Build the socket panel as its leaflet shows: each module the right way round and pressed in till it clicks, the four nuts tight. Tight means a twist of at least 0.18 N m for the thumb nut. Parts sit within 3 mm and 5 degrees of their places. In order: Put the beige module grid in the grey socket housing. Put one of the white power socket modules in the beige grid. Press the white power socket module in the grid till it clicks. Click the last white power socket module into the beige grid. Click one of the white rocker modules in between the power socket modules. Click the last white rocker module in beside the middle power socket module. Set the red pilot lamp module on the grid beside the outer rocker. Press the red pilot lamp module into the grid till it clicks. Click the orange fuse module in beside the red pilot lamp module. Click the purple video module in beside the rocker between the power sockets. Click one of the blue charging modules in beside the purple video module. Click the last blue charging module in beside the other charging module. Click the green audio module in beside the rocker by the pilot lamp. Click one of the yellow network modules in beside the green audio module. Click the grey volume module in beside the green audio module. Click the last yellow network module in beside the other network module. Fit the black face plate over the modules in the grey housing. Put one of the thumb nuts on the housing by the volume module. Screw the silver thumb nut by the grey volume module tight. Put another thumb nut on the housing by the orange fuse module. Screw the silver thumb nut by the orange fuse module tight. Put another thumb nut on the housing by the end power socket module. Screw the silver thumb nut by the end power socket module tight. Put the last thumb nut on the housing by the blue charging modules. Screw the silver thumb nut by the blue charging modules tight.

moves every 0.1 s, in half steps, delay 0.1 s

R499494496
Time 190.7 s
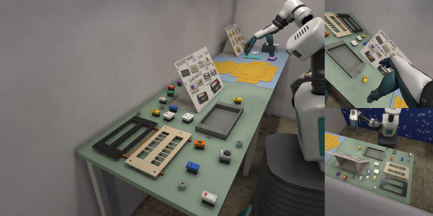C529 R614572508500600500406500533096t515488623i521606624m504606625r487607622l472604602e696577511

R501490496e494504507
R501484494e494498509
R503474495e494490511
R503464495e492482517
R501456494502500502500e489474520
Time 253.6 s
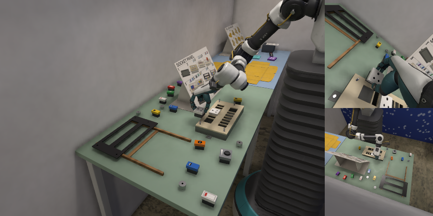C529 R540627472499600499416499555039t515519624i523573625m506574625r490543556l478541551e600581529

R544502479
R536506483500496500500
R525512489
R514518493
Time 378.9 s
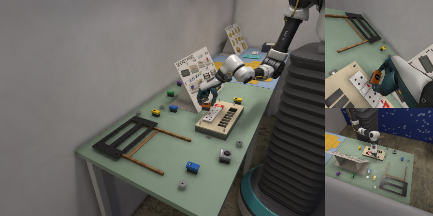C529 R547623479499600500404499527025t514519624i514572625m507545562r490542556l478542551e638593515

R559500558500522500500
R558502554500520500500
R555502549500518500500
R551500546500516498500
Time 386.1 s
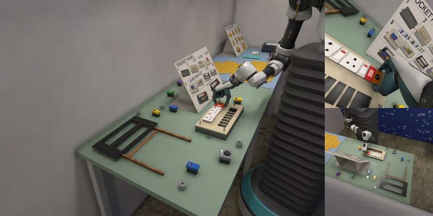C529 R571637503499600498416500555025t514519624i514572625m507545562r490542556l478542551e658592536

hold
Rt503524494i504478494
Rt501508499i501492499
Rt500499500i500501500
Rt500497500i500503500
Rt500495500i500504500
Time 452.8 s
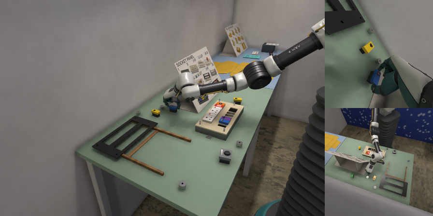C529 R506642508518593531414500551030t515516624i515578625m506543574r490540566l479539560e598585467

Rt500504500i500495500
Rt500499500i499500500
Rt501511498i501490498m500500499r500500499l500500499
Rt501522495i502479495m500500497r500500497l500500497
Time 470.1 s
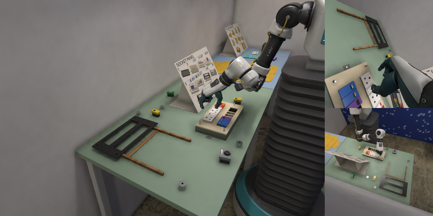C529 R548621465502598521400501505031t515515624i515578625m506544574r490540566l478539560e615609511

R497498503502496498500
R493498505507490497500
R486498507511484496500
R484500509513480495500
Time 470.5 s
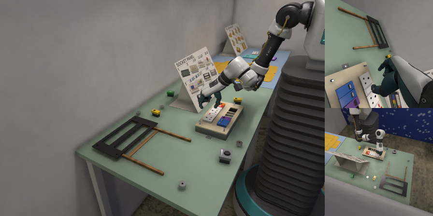C529 R547621467502597523400502501031t515515624i515578625m506544574r490540566l478539560e614608512

R479498512516478493500
R475498513518474492500
R472496514518474492500
R474496517518474492500
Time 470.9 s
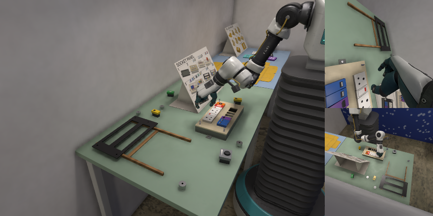C529 R542621470502594534401508485031t515515624i515578625m506544574r490540566l478539560e608606516

R476496517519474490500
R474498517519474488500
R474498517519474488500
R471498518519474488500
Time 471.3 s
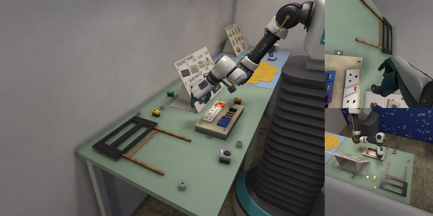C529 R536621474502589546406518470031t515515624i515578625m506544574r490540566l478539560e601602520

R471496518518474485500
R471496518518476485500
R473496519516476485500
R473498519516474483500
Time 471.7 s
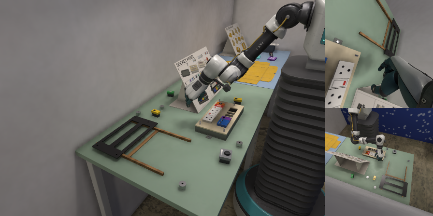C529 R531621478502582557415531458031t515515624i515578625m506544574r490540566l478539560e594597523

R473496521516474483500
R473496521514474483500
R471494522512474482500
R470494524512474482500
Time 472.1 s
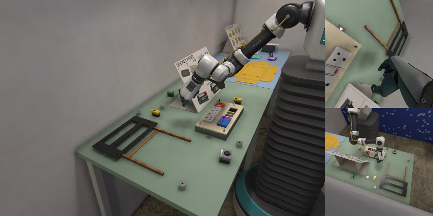C529 R525621482500576565428546448031t515515624i515578625m506544574r490540566l478539560e588592525

R472494526511476480500
R474494527509474479500
R471492528507474479500
R469492530507474479500
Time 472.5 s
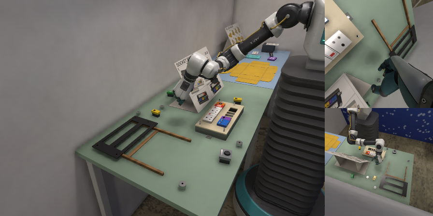C529 R519620488499571570445558440031t515515624i515578625m506544574r490540566l478539560e582585528

R466490531505476479500
R466490531503476478500
R466488535499474477500
R467490538497474479500
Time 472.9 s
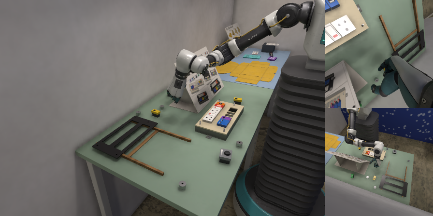C529 R512619494497569572465567434031t515515624i515578625m506544574r490540566l478539560e577578530

R466488542495476478500
R466486544493476478500
R466484544488476481500
R465484548483478482500
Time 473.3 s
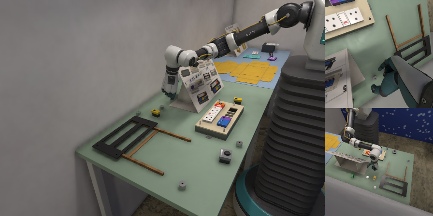C529 R505617503496573569487568428031t515515624i515578625m506544574r490540566l478539560e572569533

R466484550481480485500
R466484552480482487500
R470484551479482491500
R475484550477482495500
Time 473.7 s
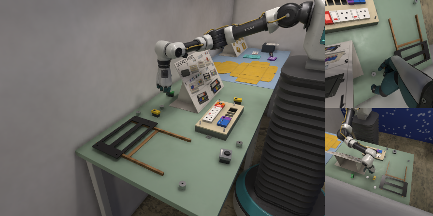C529 R498615512495581558504559419031t515515624i515578625m506544574r490540566l478539560e569559537

R479484551478482497500
R481486549480482500500
R488492544483480502500
R492494543487478503500
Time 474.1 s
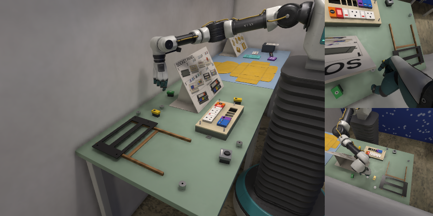C529 R493613521490589545515546413031t515515624i515578625m506544574r490540566l478539560e567550540

R499500541491474504500
R504504536493470503500
R511510535495468503500
R513516536497466503500
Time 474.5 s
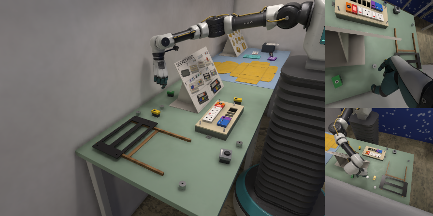C529 R491615528481591537531541414031t515515624i515578625m506544574r490540566l478539560e567544543

R517522534499470504500
R518526531497472503500
R520528529497478503500
R520528529495484503500
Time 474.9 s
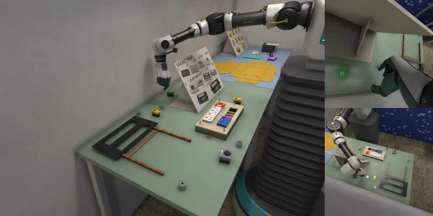C529 R493620534472591530546540421031t515515624i515578625m506544574r490540566l478539560e567540545

R521524527
R521522523496498501500
R518514518496502501500
R515508516496504501500
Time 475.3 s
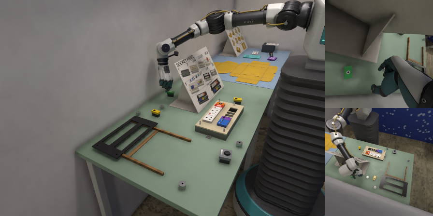C529 R495626539469591526550539422031t515515624i515578625m506544574r490540566l478539560e568538545

hold
R510498502
hold
hold
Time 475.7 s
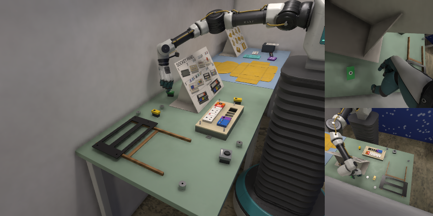C529 R496627541469592525548538421031t515515624i515578625m506544574r490540566l478539560e568538546

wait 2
R510496500500504500500
R514498503498508498500
R519498508497512497500
R520500513497514497500
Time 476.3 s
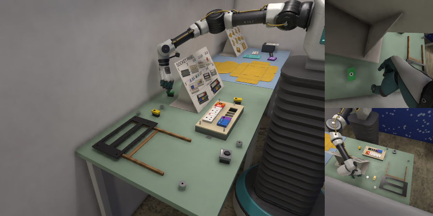C529 R496628542471592526546537419031t515515624i515578625m506544574r490540566l478539560e568538546

R521500517497518497500
R521502515495520495500
R521502517495522495500
R521504517495524497500
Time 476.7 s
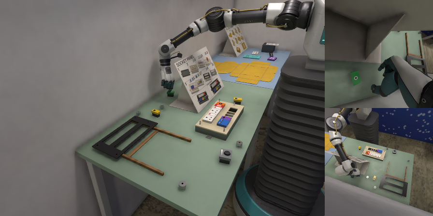C529 R499629545477594526537533413031t515515624i515578625m506544574r490540566l478539560e567535545

R521502517495526497500
R519502516495524497500
R519502515495524497500
R519504515495524497500
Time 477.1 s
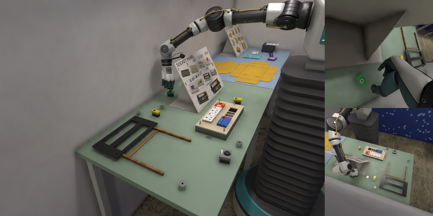C529 R502632549483595526523529407031t515515624i515578625m506544574r490540566l478539560e567535545

R519502516495524497500
R519504515493524496500
R517504516492522498500
R514504511492522498500
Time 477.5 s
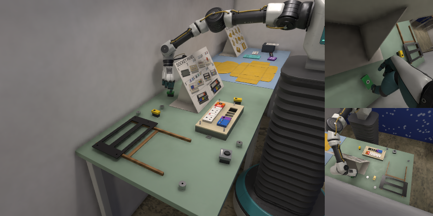C529 R504634552490597524508524403031t515515624i515578625m506544574r490540566l478539560e568536546

R514504511494520499500
R514504509496518499500
R513502507496514501500
R511502505496512501500
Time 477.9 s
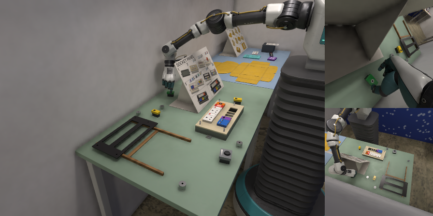C529 R505636555493598521495521402031t515515624i515578625m506544574r490540566l478539560e569538548

R511500505496512499500
R510498502498510500500
R508494500
hold
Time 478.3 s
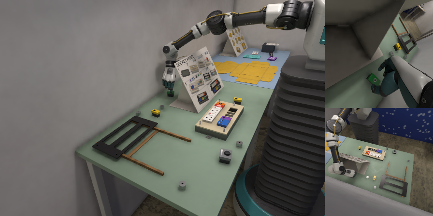C529 R506637556495598519488518402031t515515624i515578625m506544574r490540566l478539560e570540549

hold
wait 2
R507494497498502500500
R506496499494506501500
R508498502493508503500
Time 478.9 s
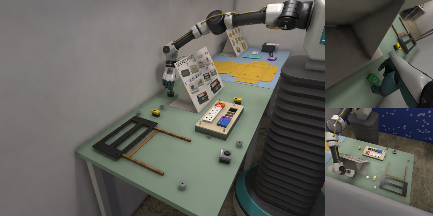C529 R506637556495598519488518402031t515515624i515578625m506544574r490540566l478539560e570540549

R508500502493508503500
R508498502494508501500
R506498499494508501500
R506498501493510503500
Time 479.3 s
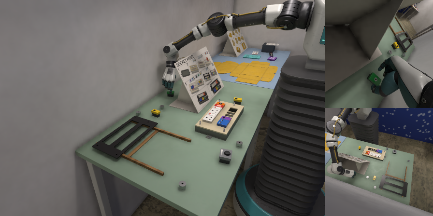C529 R506638557495599514483513402031t515515624i515578625m506544574r490540566l478539560e571543550

R506500499493508503500
R506500499493508503500
R507502497496508501500
R507502497496508501500
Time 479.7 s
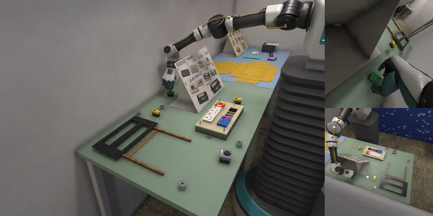C529 R506639557494599510477508403031t515515624i515578625m506544574r490540566l478539560e573545551

R507500497494508501500
R506500499493508503500
R507500497495506503500
R507498497498504502500
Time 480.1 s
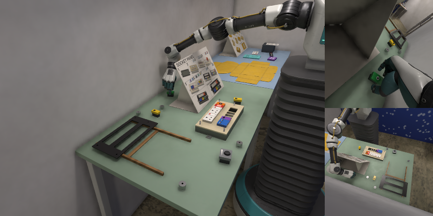C529 R506641558494600506471504404031t515515624i515578625m506544574r490540566l478539560e574548551

hold
R505494495
R505494495
hold
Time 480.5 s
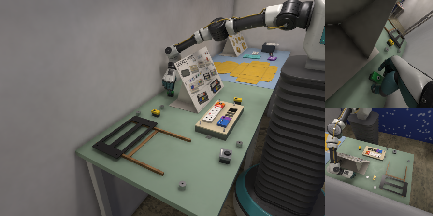C529 R506641558494600505470503405031t515515624i515578625m506544574r490540566l478539560e574549551

hold
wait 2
Rt500505500i500495500
hold
Rt500505500
